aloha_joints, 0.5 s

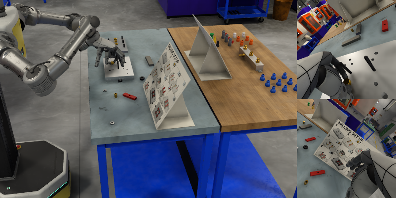R joints 56 74 -25 111 -109 90 -138, 580 -301 260, 0 0 -100, 100 0 0, 104, tips 9 -10 133, 25 112 135, 7 113 135, -11 113 131. L joints 59 43 -72 120 31 -106 111, 618 140 36, 5 3 -100, -87 -50 -5, 6, tips 17 -36 122, 18 -67 124, 7 -48 70, -11 -45 62. Torso joints 705. Base. Camera 514 -1835 1035, 14 83 -54, 99 -17 0
[1.026, 0.746, -1.254, 2.088, 0.536, -1.845, 1.943, 0.06, 0.017, -0.036, 0.122, 0.018, -0.067, 0.124, 0.007, -0.048, 0.070, -0.011, -0.045, 0.062, 0.981, 1.295, -0.435, 1.933, -1.902, 1.574, -2.402, 1.00, 0.009, -0.010, 0.133, 0.025, 0.112, 0.135, 0.007, 0.113, 0.135, -0.011, 0.113, 0.131, 0.705, 0.000, 0.000, 0.000]

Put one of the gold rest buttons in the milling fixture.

[1.021, 0.744, -1.258, 2.083, 0.529, -1.841, 1.943, 0.04, 0.017, -0.036, 0.123, 0.018, -0.066, 0.124, 0.007, -0.048, 0.069, -0.011, -0.045, 0.062, 0.981, 1.295, -0.435, 1.933, -1.902, 1.574, -2.402, 1.00, 0.009, -0.010, 0.133, 0.025, 0.112, 0.135, 0.007, 0.113, 0.135, -0.011, 0.113, 0.131, 0.705, 0.000, 0.000, 0.000]
